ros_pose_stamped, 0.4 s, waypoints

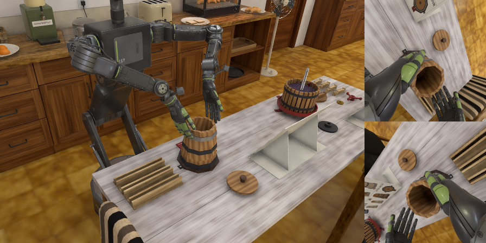R 530 36 1003, 13 92 -37, 40 -39 -83, 26, tips 56 104 74, 27 143 96, 4 146 110, -17 142 101, -40 123 85. L 523 113 1004, 29 -90 -32, -37 -42 83, 29, tips 55 -104 75, 27 -144 97, 5 -153 102, -17 -144 98, -40 -123 85. Base. Camera 1242 -771 1679, -58 60 -55, 70 72 4
right_pose: {position: {x: 0.5296, y: 0.0363, z: 1.0031}, orientation: {x: -0.816, y: -0.137, z: -0.168, w: 0.536}}
right_gripper: {position: 0.0260}
right_thumb: {thumb_x: 0.0559, thumb_y: 0.1038, thumb_z: 0.0745}
right_index: {index_x: 0.0271, index_y: 0.1434, index_z: 0.0964}
right_middle: {middle_x: 0.0040, middle_y: 0.1461, middle_z: 0.1100}
right_ring: {ring_x: -0.0174, ring_y: 0.1419, ring_z: 0.1012}
right_little: {little_x: -0.0398, little_y: 0.1228, little_z: 0.0854}
left_pose: {position: {x: 0.5231, y: 0.1129, z: 1.0044}, orientation: {x: 0.809, y: -0.075, z: 0.230, w: 0.535}}
left_gripper: {position: 0.0295}
left_thumb: {thumb_x: 0.0552, thumb_y: -0.1037, thumb_z: 0.0745}
left_index: {index_x: 0.0270, index_y: -0.1435, index_z: 0.0968}
left_middle: {middle_x: 0.0047, middle_y: -0.1529, middle_z: 0.1018}
left_ring: {ring_x: -0.0172, ring_y: -0.1440, ring_z: 0.0983}
left_little: {little_x: -0.0397, little_y: -0.1228, little_z: 0.0851}
base: {forward: 0.0000, left: 0.0000, turn_left: 0.000}

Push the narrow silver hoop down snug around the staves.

right_pose: {position: {x: 0.5289, y: 0.0180, z: 1.0029}, orientation: {x: -0.815, y: -0.135, z: -0.167, w: 0.538}}
right_gripper: {position: 0.0293}
right_thumb: {thumb_x: 0.0562, thumb_y: 0.1035, thumb_z: 0.0743}
right_index: {index_x: 0.0269, index_y: 0.1436, index_z: 0.0971}
right_middle: {middle_x: 0.0047, middle_y: 0.1532, middle_z: 0.1018}
right_ring: {ring_x: -0.0181, ring_y: 0.1444, ring_z: 0.0973}
right_little: {little_x: -0.0402, little_y: 0.1227, little_z: 0.0857}
left_pose: {position: {x: 0.5229, y: 0.1322, z: 1.0041}, orientation: {x: 0.810, y: -0.075, z: 0.230, w: 0.534}}
left_index: {index_x: 0.0271, index_y: -0.1430, index_z: 0.0973}
left_middle: {middle_x: 0.0047, middle_y: -0.1530, middle_z: 0.1017}
left_ring: {ring_x: -0.0171, ring_y: -0.1443, ring_z: 0.0980}
left_little: {little_x: -0.0398, little_y: -0.1228, little_z: 0.0852}
